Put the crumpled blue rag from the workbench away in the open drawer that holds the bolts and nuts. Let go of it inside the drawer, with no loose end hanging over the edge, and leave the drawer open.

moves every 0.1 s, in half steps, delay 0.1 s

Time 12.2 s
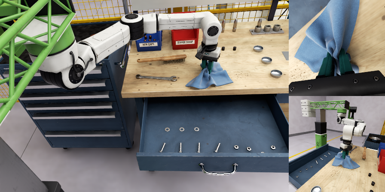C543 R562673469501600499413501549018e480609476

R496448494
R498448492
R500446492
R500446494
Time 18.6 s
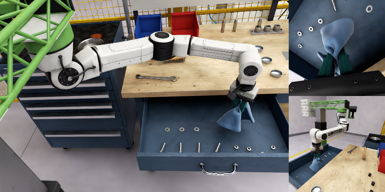C543 R585685413500600499423500563017e508615442

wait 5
R500502500
R500508500
R500514500
R502520502
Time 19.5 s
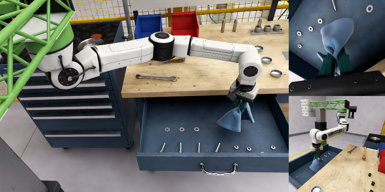C543 R585686413500600499423500563017e508616442

R502526502
R502532502
R500534502
R500536502
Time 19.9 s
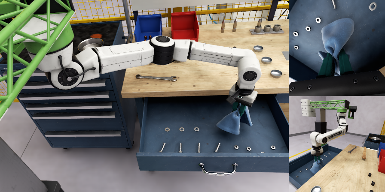C543 R585692414500600499423500563017e508619440

R502538502502502500500
R502540504
R500542502
R500540502
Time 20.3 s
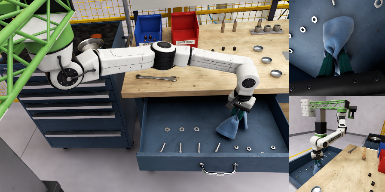C543 R586701415500600500423500564017e509623437

R500536500
R502532502
R502526504
R500522504
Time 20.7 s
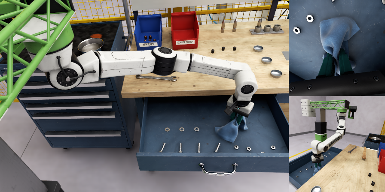C543 R586709415500600500423500564017e509628434

R500516502
R500508502
R500504500
hold
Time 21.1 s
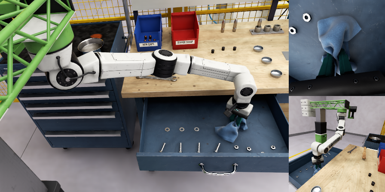C543 R586712416500600500423500564017e509630433

hold
hold
R498498500500500500540
R498498500500500500540
R500500500500500500540
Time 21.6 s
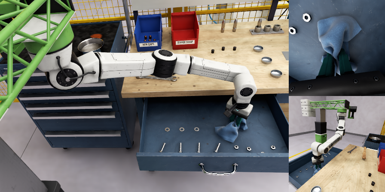C543 R586712416500600500423500563017e509630433

R500500500500502500540
R500500500500502500540
R500500500500500500540
R500500498500500500540
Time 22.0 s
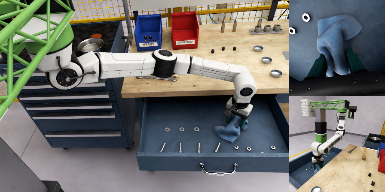C543 R586712416500600500423500564054e509630433

R500498500500500500535
hold
hold
hold
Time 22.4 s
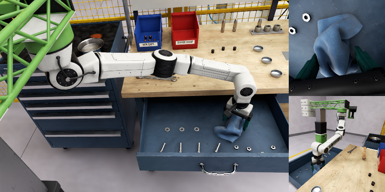C543 R586712416500600500423500564090e509630433

hold
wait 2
R500496498
R500492498
R500486500
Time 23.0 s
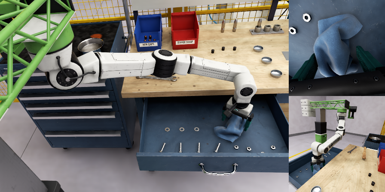C543 R586711415500600500423500564094e509630433

R500478500e501482512
R500468500
R500460502
R502454502
